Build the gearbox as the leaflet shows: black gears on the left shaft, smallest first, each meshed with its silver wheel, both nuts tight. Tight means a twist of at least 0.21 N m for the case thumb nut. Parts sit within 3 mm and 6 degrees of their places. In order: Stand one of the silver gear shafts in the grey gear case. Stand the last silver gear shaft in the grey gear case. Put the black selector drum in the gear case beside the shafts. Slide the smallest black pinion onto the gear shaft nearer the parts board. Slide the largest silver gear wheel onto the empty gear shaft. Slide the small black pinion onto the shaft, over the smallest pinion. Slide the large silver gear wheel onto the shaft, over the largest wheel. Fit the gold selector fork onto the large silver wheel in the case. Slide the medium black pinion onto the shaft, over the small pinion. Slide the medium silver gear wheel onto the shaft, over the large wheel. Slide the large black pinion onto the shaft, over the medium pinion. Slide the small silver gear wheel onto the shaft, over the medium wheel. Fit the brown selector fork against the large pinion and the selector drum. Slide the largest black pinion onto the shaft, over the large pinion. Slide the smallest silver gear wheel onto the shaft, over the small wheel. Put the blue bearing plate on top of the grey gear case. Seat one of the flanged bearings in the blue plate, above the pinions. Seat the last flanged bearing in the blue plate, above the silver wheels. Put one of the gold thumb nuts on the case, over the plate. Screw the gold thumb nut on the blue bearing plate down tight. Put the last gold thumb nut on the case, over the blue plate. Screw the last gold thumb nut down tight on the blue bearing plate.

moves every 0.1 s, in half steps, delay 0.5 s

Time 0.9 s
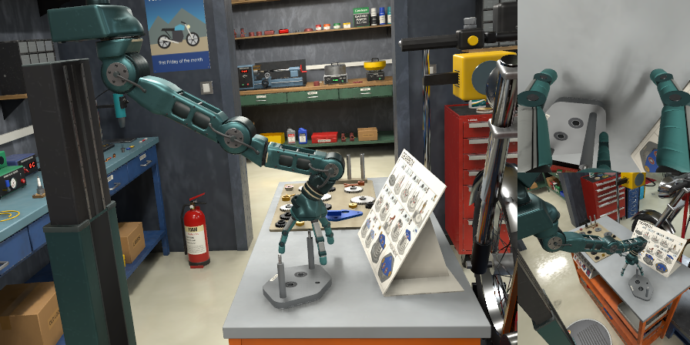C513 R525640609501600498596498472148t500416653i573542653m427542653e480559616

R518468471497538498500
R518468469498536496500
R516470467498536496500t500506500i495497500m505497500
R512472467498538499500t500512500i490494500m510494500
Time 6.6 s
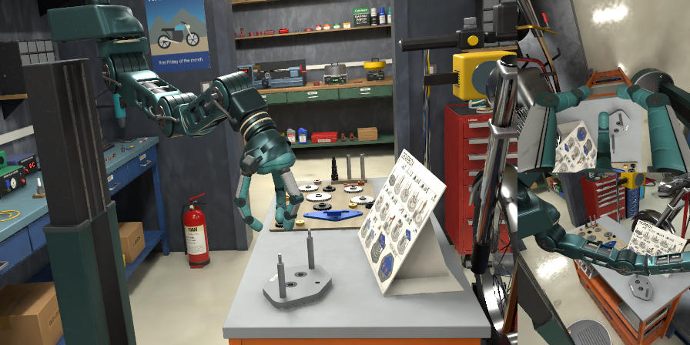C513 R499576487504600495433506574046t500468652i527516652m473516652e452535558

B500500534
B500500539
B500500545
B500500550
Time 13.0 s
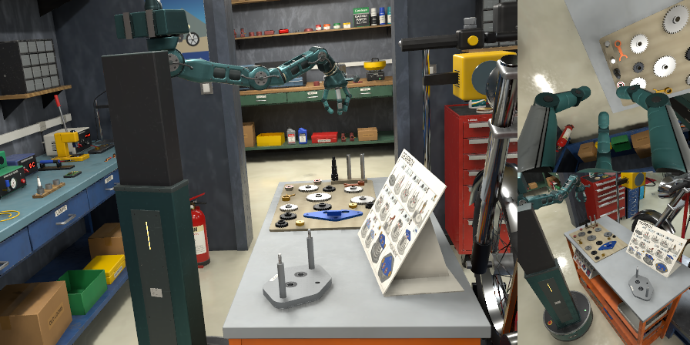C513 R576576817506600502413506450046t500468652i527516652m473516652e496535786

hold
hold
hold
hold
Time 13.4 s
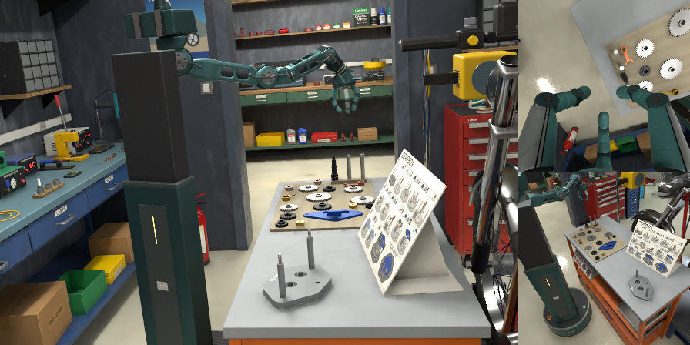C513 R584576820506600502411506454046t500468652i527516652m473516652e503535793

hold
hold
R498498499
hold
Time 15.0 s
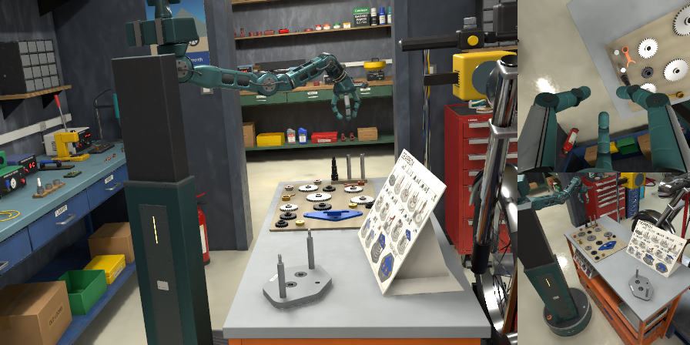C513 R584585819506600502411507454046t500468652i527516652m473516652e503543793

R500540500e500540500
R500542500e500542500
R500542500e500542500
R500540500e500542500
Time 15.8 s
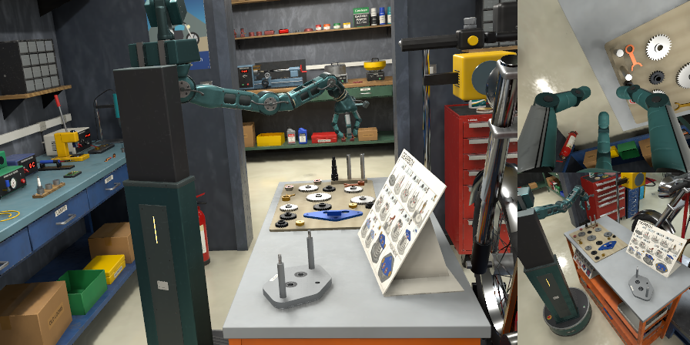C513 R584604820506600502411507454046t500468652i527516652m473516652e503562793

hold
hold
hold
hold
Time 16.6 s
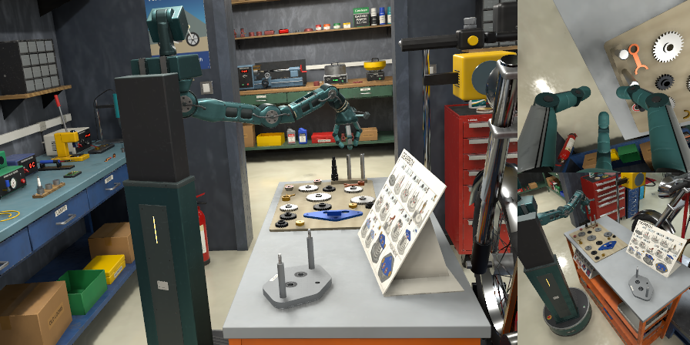C513 R584614820506600502411507454046t500468652i527516652m473516652e503573793

R534512450504512488500
R525514466503510490500t500503500i498499500m502499500
R512524484t500505500i496498500m504498500
R504536495
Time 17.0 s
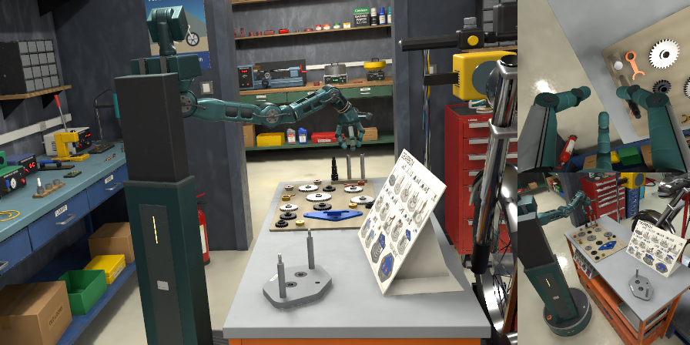C513 R587614814508600502411509455046t500468652i527516652m473516652e504572791

R500542500t500505498i493496497m507496497
R500540500t500501500i499499500m501499500
R500538500t500505499i494497498m506497498
R500532500t500499501i501501502m499501502
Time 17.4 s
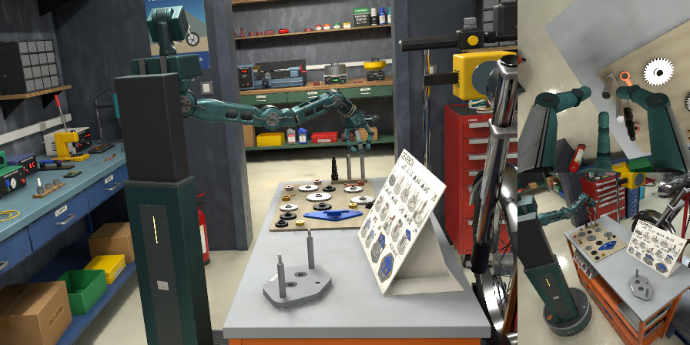C513 R594617805517599504409517463043t500470652i526515652m474515652e505574785

R498520499t500504501i497498501m503498501
R498508499t500509501i493496501m507496501
Rt500511500i490494500m510494500
Rt500505498i493496497m507496497
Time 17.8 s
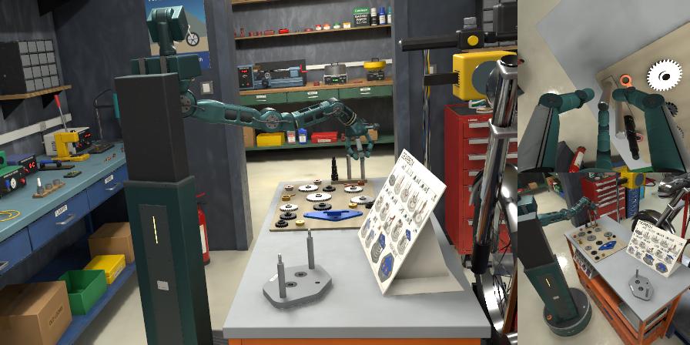C513 R594625805517599503409517463033t500474652i521512651m479512651e504576785

Rt500513494i483490491m517490491
Rt500516491i480488487m519489487
Rm518490489
hold
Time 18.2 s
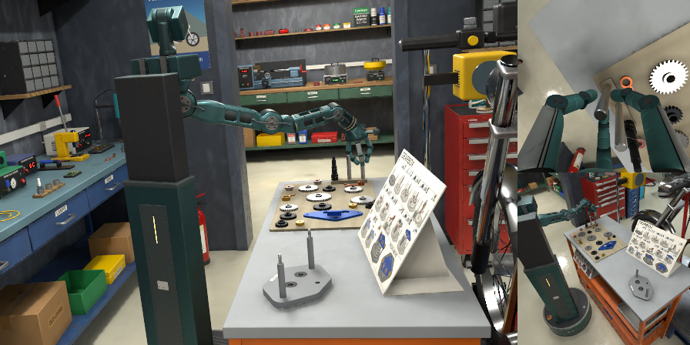C513 R594629804517599503409517463020t500482653i516509652m484509652e503578784

hold
R500494500
R500478500
R499462502
R499458502
R497464500t500515492i481488487m518489488
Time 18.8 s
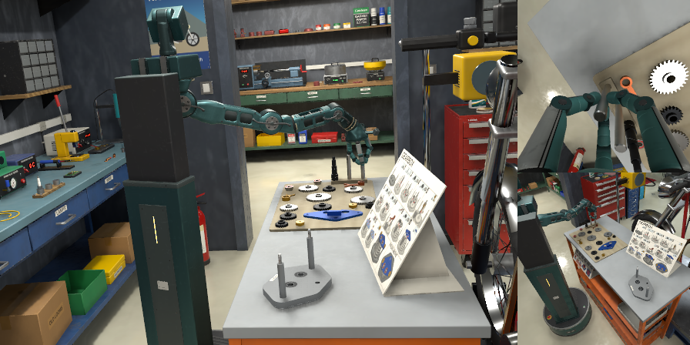C513 R594629804517599503409517463010t500486651i512507651m489506651e503578784

R498478499t500517491i478487485m521488486
Rt500520488i476485482m523486483
Ri474484481m524486482
Rt500520488i475484481
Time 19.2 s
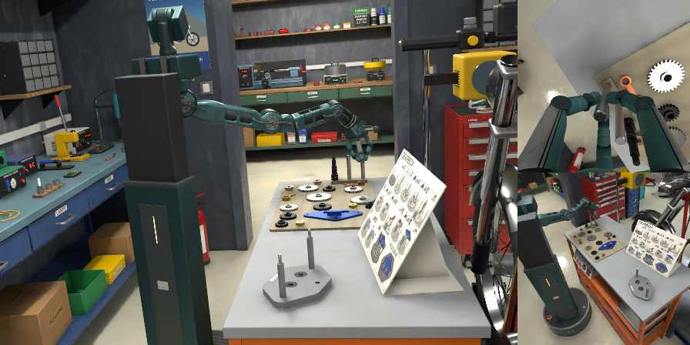C513 R594625804517599503409517463010t500486651i512507651m489506651e504577784

R500496500i475484481
R503482500
R503466500
R501454498
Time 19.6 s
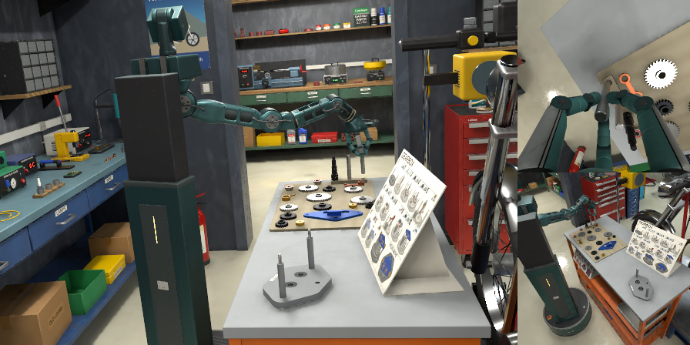C513 R594621804517598503409517463010t500487651i512507651m489506651e504576785

R496450499
R496456499
R498468503
R499484502
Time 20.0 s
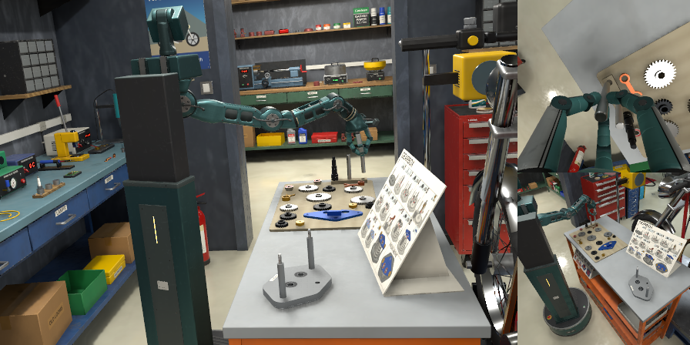C513 R595618804517599503409517463009t500487651i512507651m489506651e504575785

Ri475484481m524485483
Ri475484481m524485483
Ri475484481m524485483
Ri475484481m524485482 B499500499
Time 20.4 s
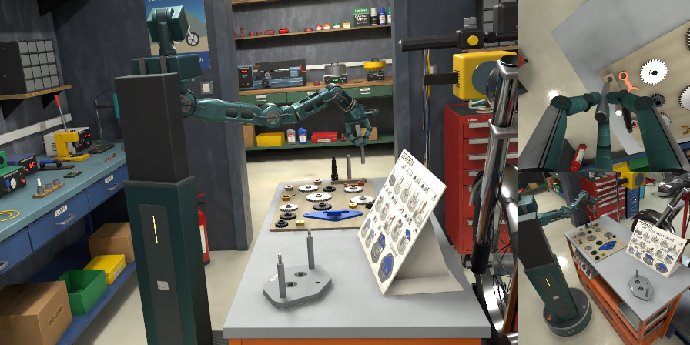C513 R594609804517598504409517463009t500487651i512507651m489506651e505572785

Ri475484481m524485482 B493500492
Ri475484481m524485482 B481500478
R498496493i475484481m523485482 B467501462
R496492485503502500500i475484481m523485482 B456502448
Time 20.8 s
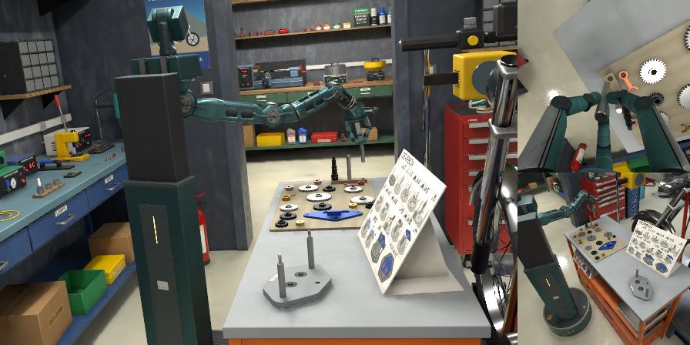C513 R594608804517599503409517463009t500487651i512507651m489506651e505571785

R496492482i475483481m523485482 B447503439
R497494490i475483481m523485483 B440504433
Ri475483481m523485483 B438504430
Ri475483481m523485483 B439504432
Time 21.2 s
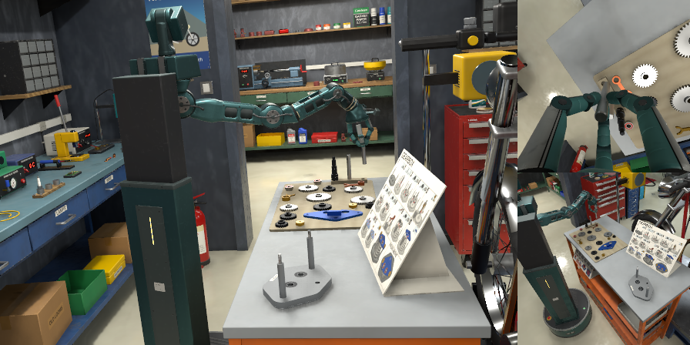C513 R594609794517599502407516467009t500487651i512507651m489506651e505571779

Ri475483481m523485483 B443503437
Ri475483481m523485483 B451503445
Ri475483481m523485483 B461502455
R502500507i475483481m523485483 B473501470
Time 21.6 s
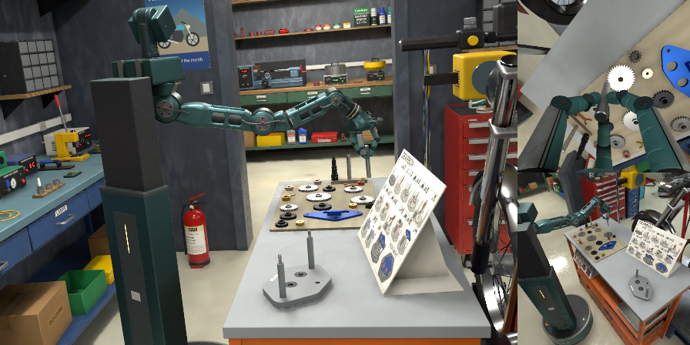C513 R586609736517599500402517486009t500487651i512507651m489506651e497571744

R503502512i475483481m523485483 B486501487
R505502514i475483481m523485483 B498500494
Ri475483481m523485483 B505500489
R505500504i475483481m523485483 B509500476
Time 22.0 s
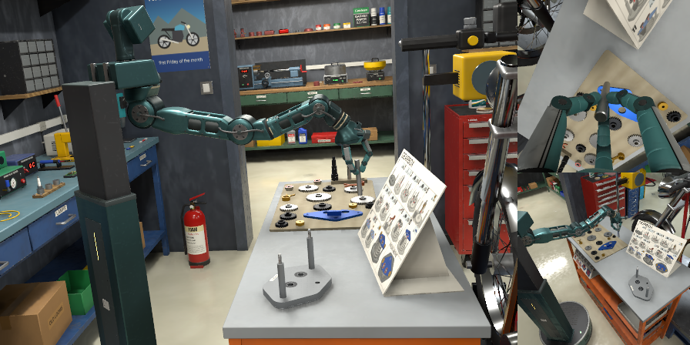C513 R568608685517598497402517504009t500487651i512507651m489506651e481571707

R501498496i475483481m523485483 B513500463
Ri476483481m523485483 B516500453
R498498493i476483481m523485483 B519499444
Ri476483481m523485483 B521499436
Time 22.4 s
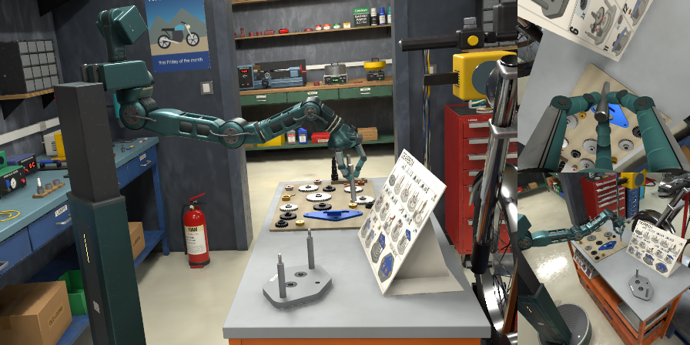C513 R563608675517598496402517508009t500487651i512507651m489506651e475571697

Ri476482481m523485483 B524499430
Ri476482481m523485483 B525499426
R498498499i476482481m523485483 B527498420
Ri476482481m523485483 B527498418
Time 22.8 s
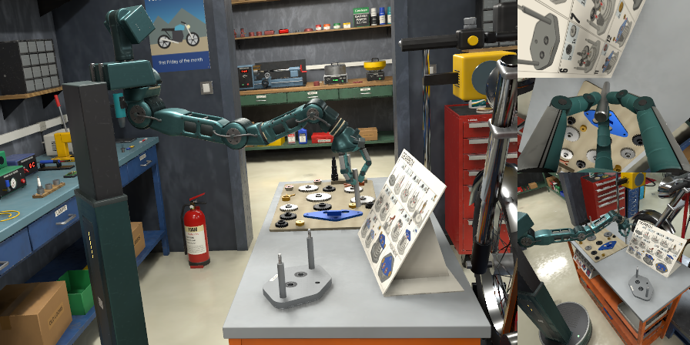C513 R563608658516598494403517519009t500486651i512507651m489506651e478571691

Ri476482481m523485483 B527498419
R500500500i476482481m523485483 B527498421
Ri476482481m523485483 B526498424
Ri476482481m523485483 B524498429
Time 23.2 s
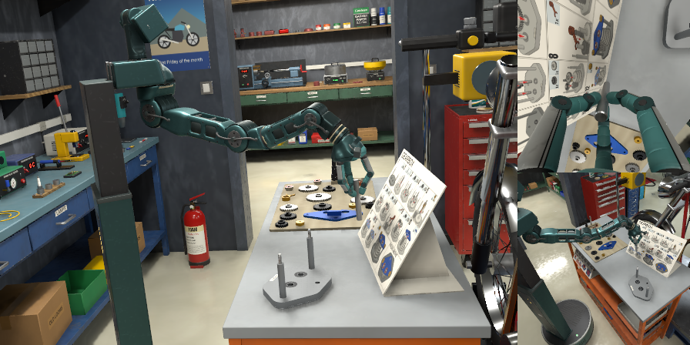C513 R558608626515599491409517539009t500486651i512507651m489506651e481571677

Ri476482481m523485483 B522499436
R499496502i476482481m523485483 B520499445
Ri476482481m522485483 B516499454
Ri476482481m522485483 B512499463
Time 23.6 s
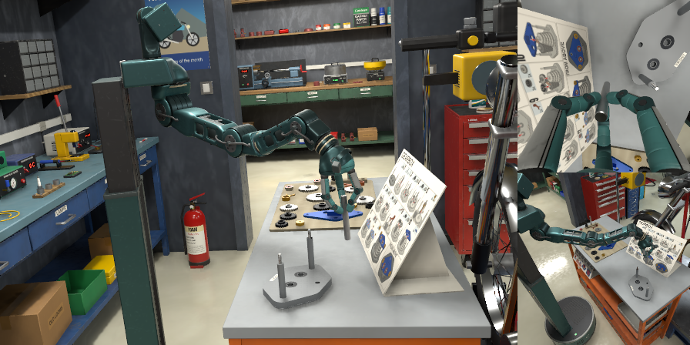C513 R543608592512599488421517559009t500486651i512507651m489506651e480571660

R500498503i476482481m522485483 B509499475
Ri476482481m522485483 B505500487
R502498504i476481481m522485483
Ri476481481m522485483
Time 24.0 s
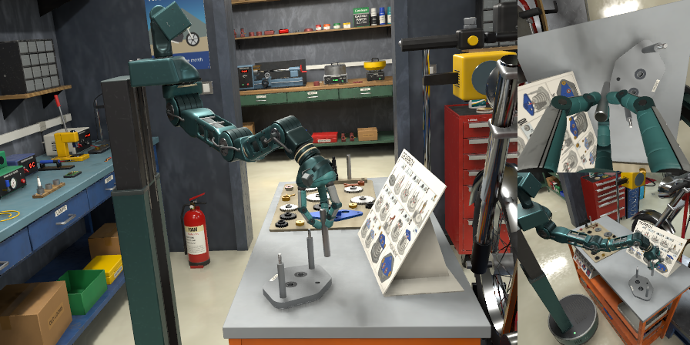C513 R527608569510599486433517573009t500486651i512507651m489506651e477571646

Ri476481481m522485483
Ri476481481m522485483
Ri476481481m522485483
R500498500i476481481m522485483
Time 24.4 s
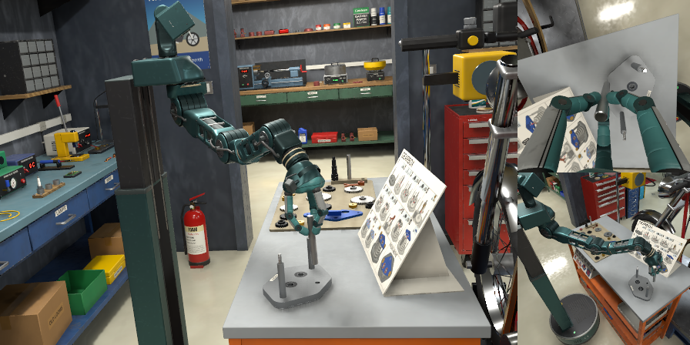C513 R520608561509599485439517577009t500486651i512507651m489506651e475571640

Ri476481480m522485483
Ri476481480m522485483
Ri476481480m522485483
Ri476481480m522485483
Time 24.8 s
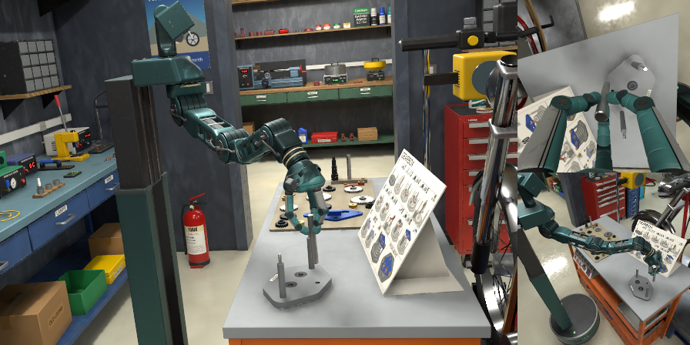C513 R520608562509599485438517577009t500486651i511507651m489506651e475571641

R494502505500496500500i476481480m522485483
R481512519499490502500t501521487i477481480m522485483
R464524536500482503500i477481480m522485483
R452532549503472502500i477481480m522485483
R446536554503468502500i477481481m522485484
R447540553503470502500i477481481m522485484
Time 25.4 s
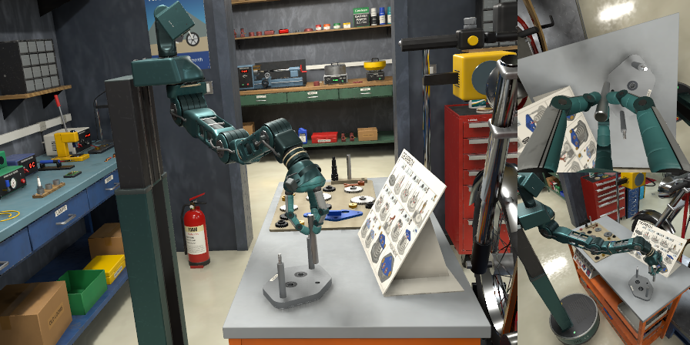C513 R521608562509598485438517577009t500486651i511507651m489506651e475571641

R458540541503476502500i477481481m522485484
R476534527503484502500i477481480m522484483
R488524513i477481480m521484483
Ri477481481m521485484
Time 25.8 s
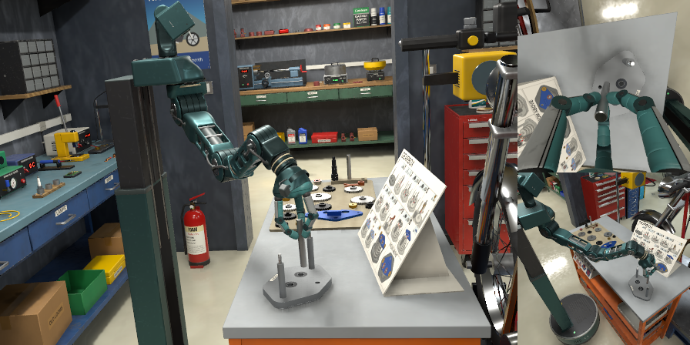C513 R512614570509599487426516566009t500486651i511507651m489506651e470585643

Ri477481481m521485484
Ri477481481m521484484
Ri477481481m521484484
R501500496i477481480m521484484
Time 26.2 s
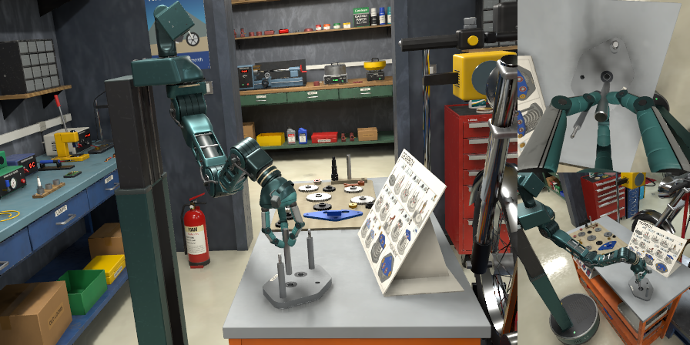C513 R505622578510599489417514554009t500486651i511507651m489506651e464597648

R505500484502498501500i477480480m521484484
R505504479i477480480m521484484
R505510484i477480480m521484484
R501516491i477480480m521484484
R501514496t501521487i477480480m521484484
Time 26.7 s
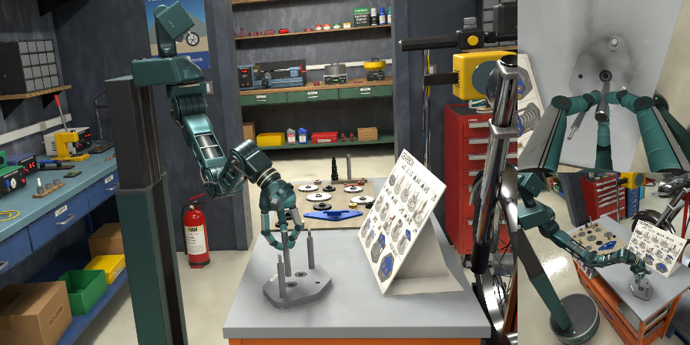C513 R504623578509599490417513554009t500486651i511507651m489506651e463598648

R500512500t501521487i477480480m521484484
R502506501t501521487i477480480m521484484
R502502501t501521487i477480480m521484484
R499500502t501521487i477480480m521484484
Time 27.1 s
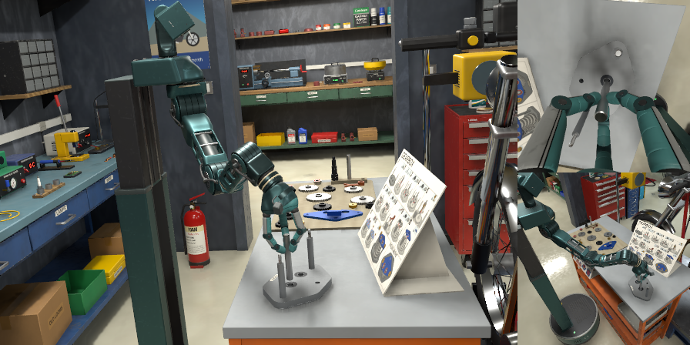C513 R505624574509599491417512554009t500486651i511507651m489506651e464595646

R496500502t501521487i477480480m521484484
R497500500t501521487i477480480m521484484
Rt501521487i477480480m521484484
R503500500t501521487i477480480m520484484
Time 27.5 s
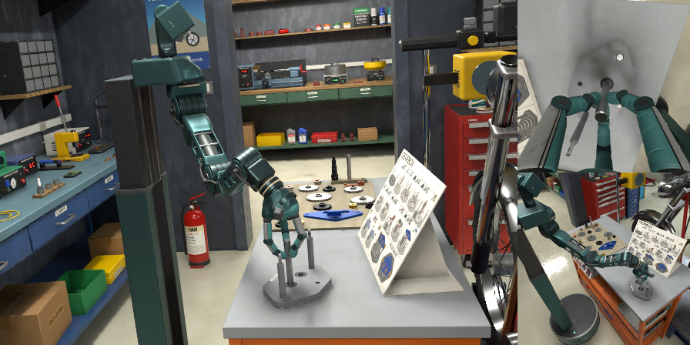C513 R506627574509599491417512554009t500486651i511507651m489506651e463595646

R504502501t501521487i477480480m520484484
R502506501t501521487i477480480m520484484
R499512502i477480480m520484484
R499514502i477480480m520484484
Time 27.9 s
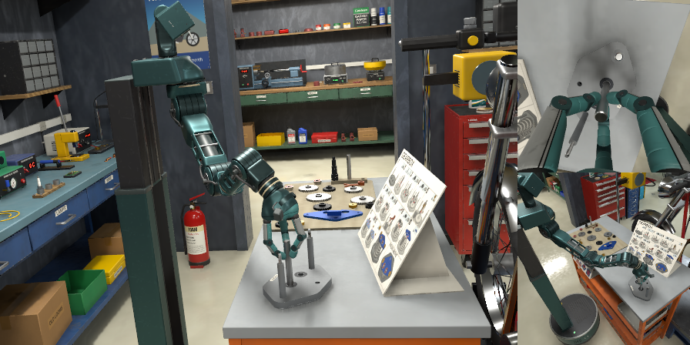C513 R505628574509599491417513554009t500486651i511507651m489506651e463595647

R499510502i477480480m520484484
Ri477480480m520484484
Rt501521487i477480480m520484484
Rt501521487i477480480m520484484
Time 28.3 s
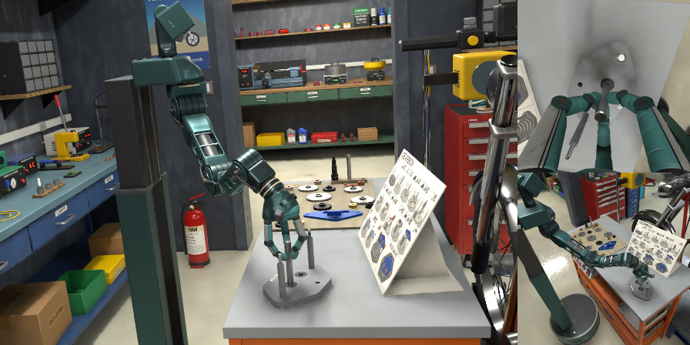C513 R506628574509599491417512554009t500486651i511507651m489506651e463596647

Ri477480481m520484485
Rt500512494i486489491m512491493
Rt500501499i499499499m501499499
Rt500499500i501500500m499500500
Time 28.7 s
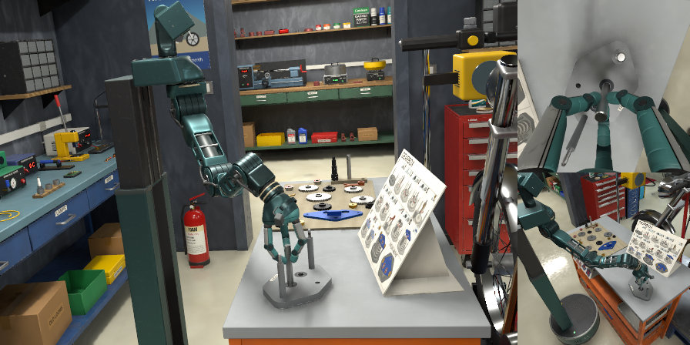C513 R506630574509599491417513554009t500486651i511507651m489506651e463596647

R500500500t500499500i501501500m499501500
R500488500t500499500i501501500m499501500
R502466501t500498500i502501500m498501500
R502444501t500492500i507504500m492504500
R501436506t500492500
R507438518500496503500t500494501m493504501
R519448536500492503500i503502501
R530458557500486500500
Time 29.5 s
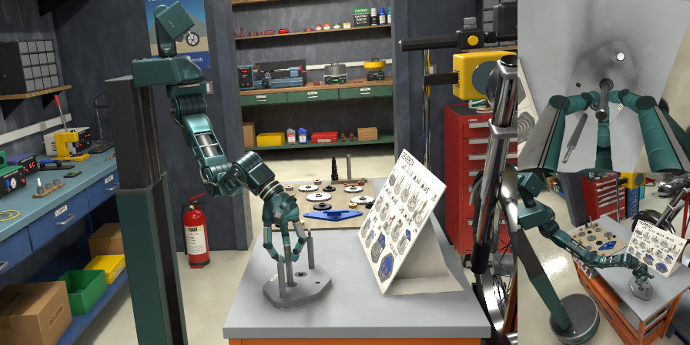C513 R505629574509599491417512554015t500483652i514508652m487507651e463596647

R541470579502480501500
R548476594500476503500
R547484599500476503500
R549490600502476501500
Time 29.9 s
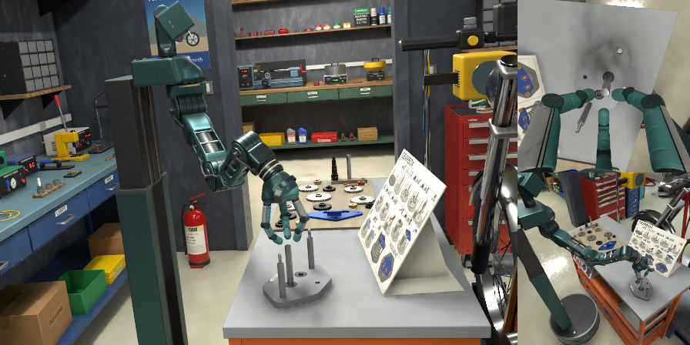C513 R507616576508599491415512552031t500475652i520512652m480512652e465592645

R550496598502476501500
R551500596502478501500t500495500i504503500m496503500
R553500598502478501500t500494500i506503500m494503500
R550500601502476501500
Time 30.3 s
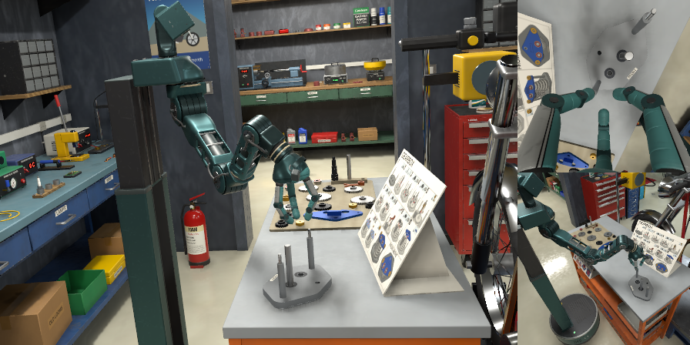C513 R516609594509599491409512539033t500475653i522512653m479512652e470596650

R546498600502476501500
R547498599503478500500
R551496596503478500500
R551498596502478501500
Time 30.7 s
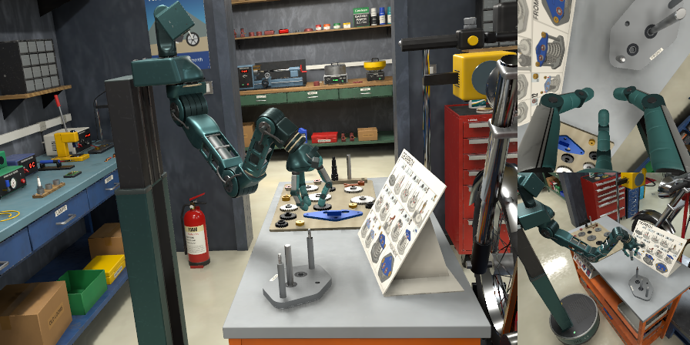C513 R526608615509599493403511523038t500472653i524514653m476514652e477601658

R550498598502478501500
R546500600503478500500
R543500601503476500500
R541500599503476500500
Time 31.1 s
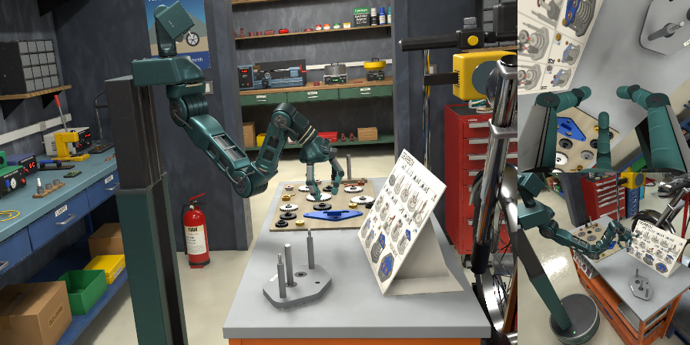C513 R537608636510599495401511506046t500469653i527516653m473516652e484605667

R539500600501476498500
R536502600501478498500
R533502604501478498500
R528502604501476498500
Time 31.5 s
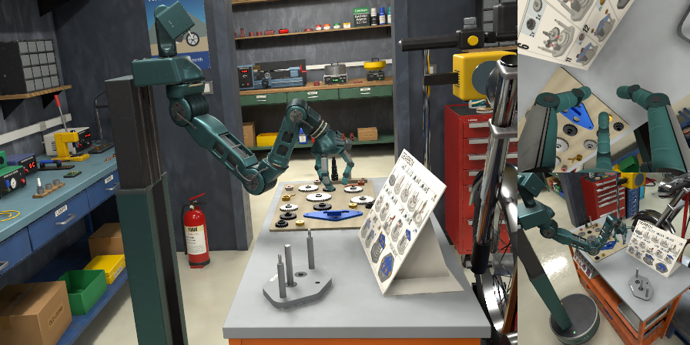C513 R547608658510599498401510489046t500469653i527516653m473516652e491606677

R526502603501476498500
R526502603501476498500
R528502604501476498500
R527502606501476498500
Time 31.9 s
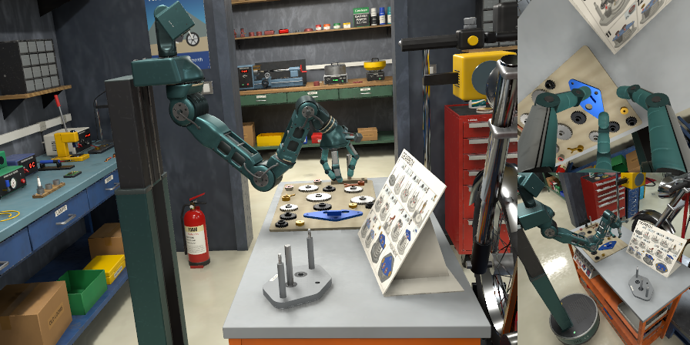C513 R556608679511599500405511472046t500469653i527516653m473516652e496606688

R526504608501476498500
R524502609502476497500
R524500609502476497500
R524500609500476497500
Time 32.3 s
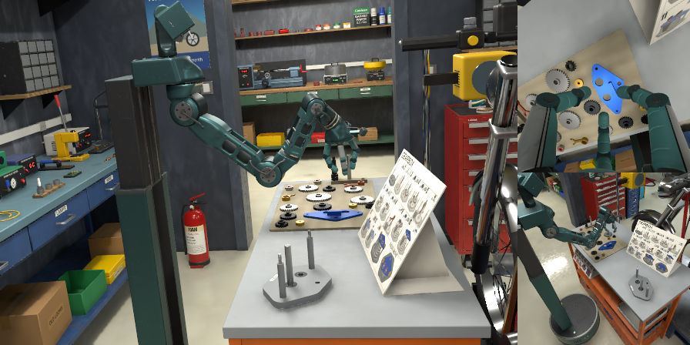C513 R562608702512599502411511455046t500469653i527516653m473516652e500606700

R523504608500476497500
R523504608501476496500
R521504607501478496500
R520502606500478497500
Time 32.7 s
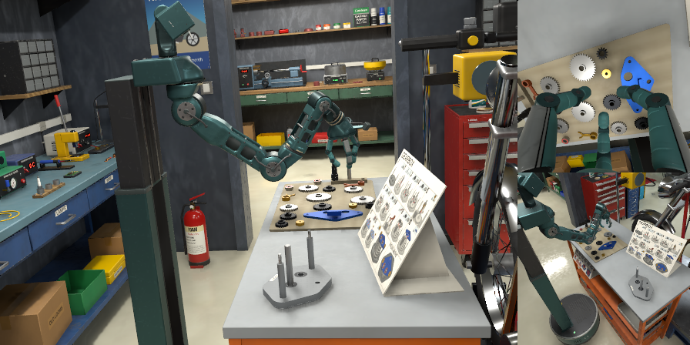C513 R567609726512599505421513440046t500469653i527516653m473516652e503605712

R520506606500476497500
R518508605501476496500
R515508605501476496500
R515508605500476497500
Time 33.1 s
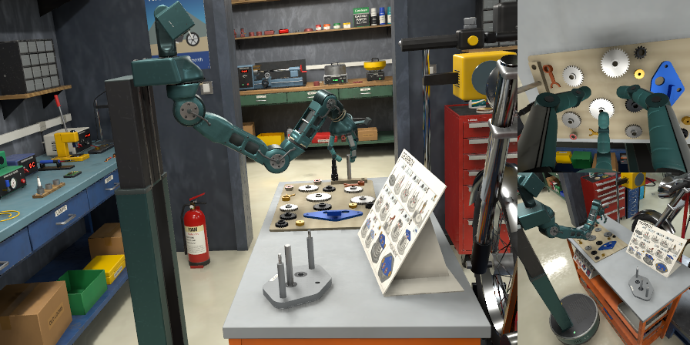C513 R572610750513599507433514427046t500469653i527516653m473516652e505601724

R517508606498476496500
R517508602498478496500
R515508592500480497500
R512508575500484497500
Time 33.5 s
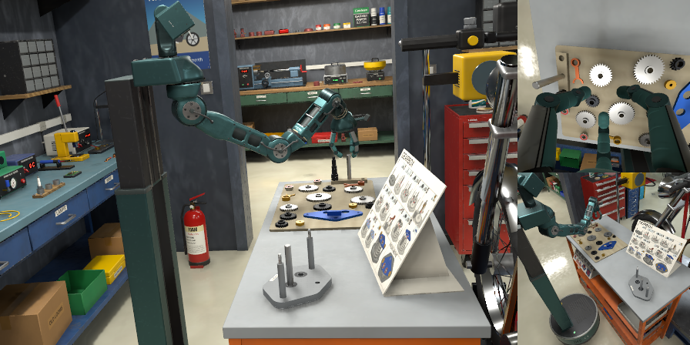C513 R576611773513599508447514416046t500469653i527516653m473516652e507595736

R510506554500488497500
R508502533501492498500
hold
R502500501501500498500
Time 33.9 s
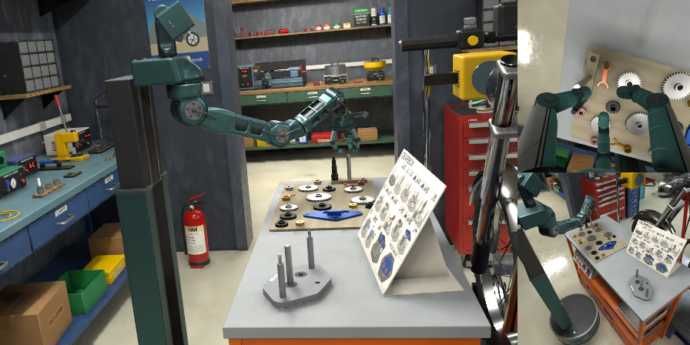C513 R580613795513599508462513408046t500469653i527516653m473516652e509583747

hold
hold
R499514502500496500500t500505500i496497500m504498500
R498530503498494499500
